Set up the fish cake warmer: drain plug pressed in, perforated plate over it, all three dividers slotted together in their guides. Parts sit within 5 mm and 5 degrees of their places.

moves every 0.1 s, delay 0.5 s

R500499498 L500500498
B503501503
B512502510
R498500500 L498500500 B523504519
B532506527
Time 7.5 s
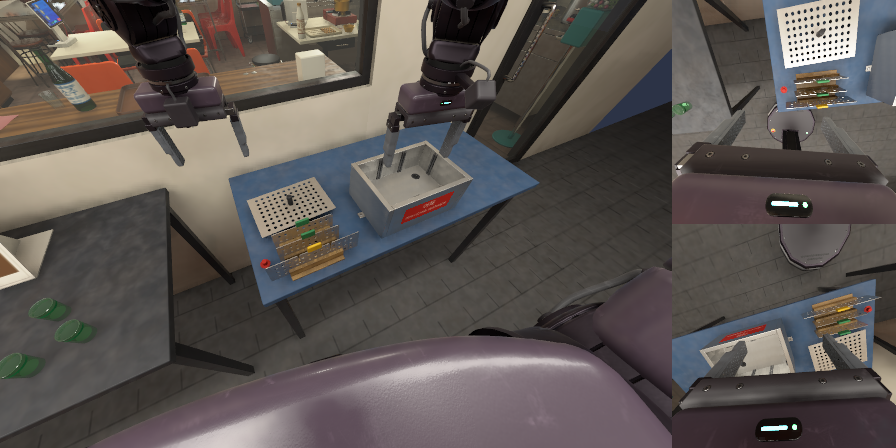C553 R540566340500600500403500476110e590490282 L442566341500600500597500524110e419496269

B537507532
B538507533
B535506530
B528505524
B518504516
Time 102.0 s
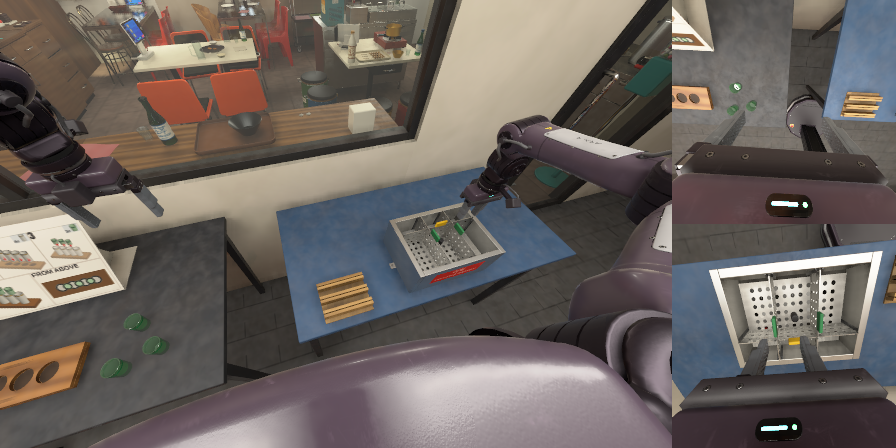C553 R608641365500600500404500473045e613546295 L393589322500600500597500524110e390504248

R464490477e499496501
R464490477e497495504
R464491477e496496506
R468492480
R474492483
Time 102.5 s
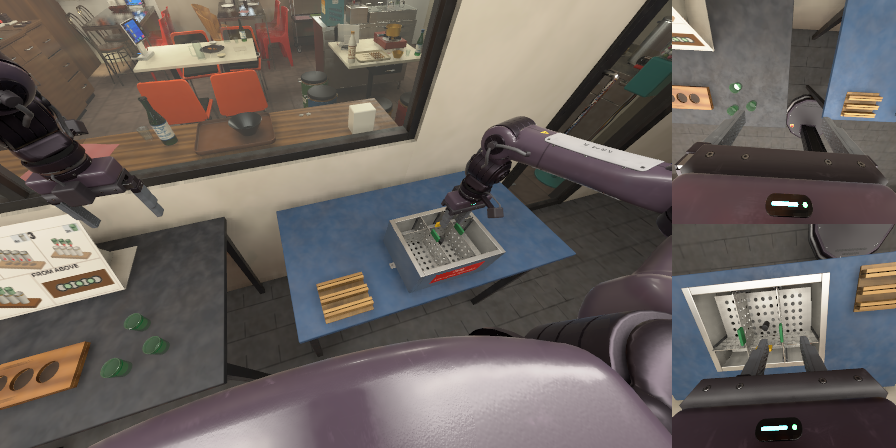C553 R588636352500600500404500473045e618546288 L393589322500600500597500524110e390504248

R481494486
R486496490
R493497495
R498499498
hold
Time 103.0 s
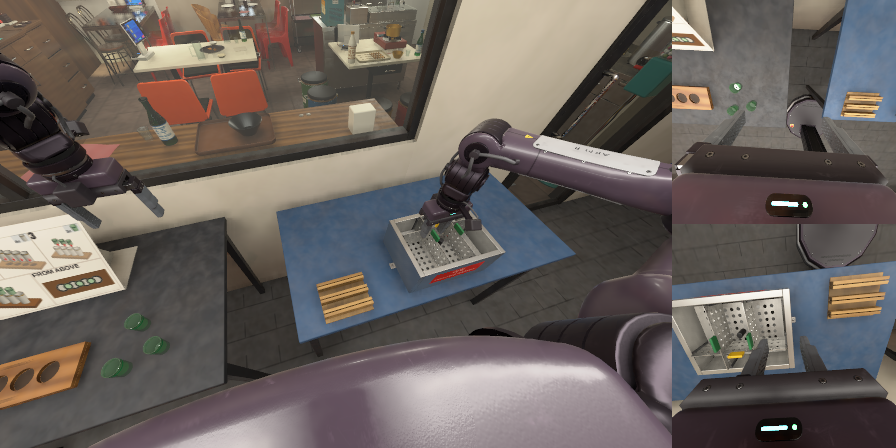C553 R569631341500600500404500473045e618545289 L393589322500600500597500524110e390504248

hold
hold
hold
hold
R501500499
hold
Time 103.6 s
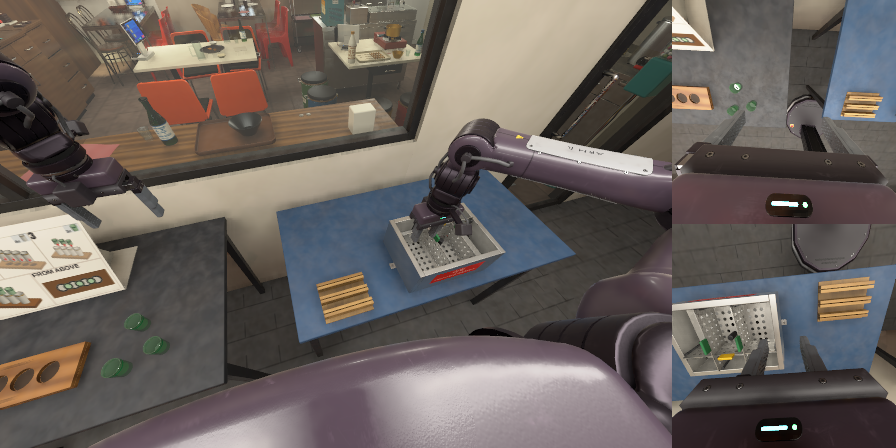C553 R562629337500600500404500473045e617545290 L393589322500600500597500524110e390504248

hold
hold
hold
hold
hold
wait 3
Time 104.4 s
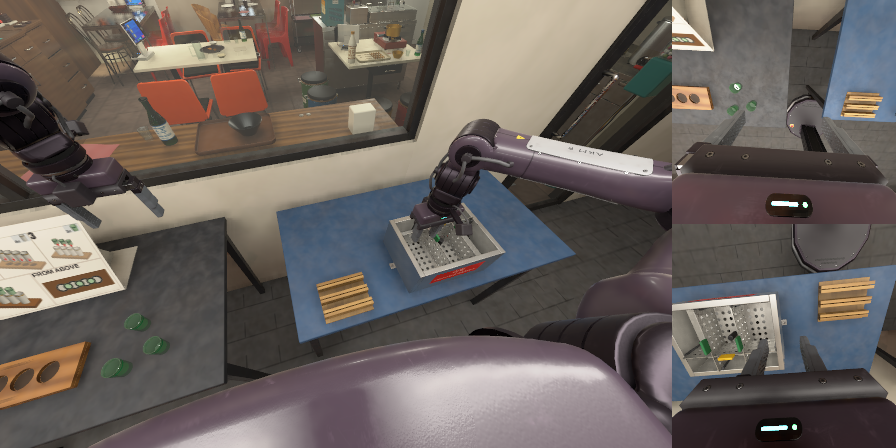C553 R563630337500600500404500473045e617545290 L393589322500600500597500524110e390504248

hold
hold
hold
hold
hold
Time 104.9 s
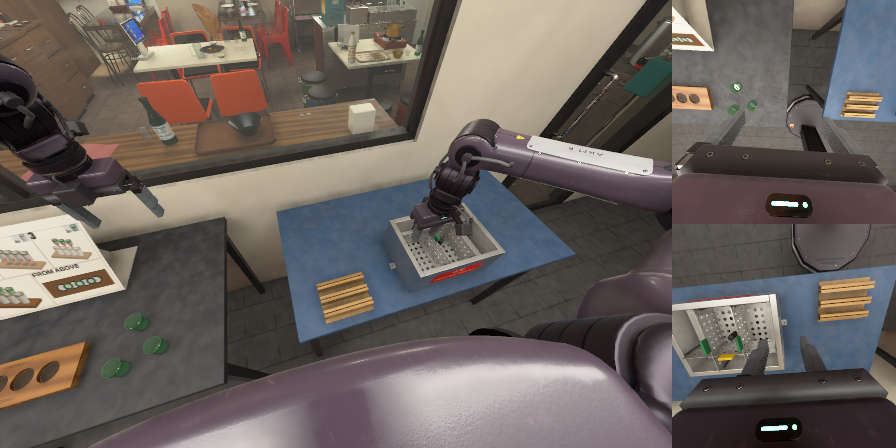C553 R563630337500600500404500473045e617545290 L393589322500600500597500524110e390504248

done
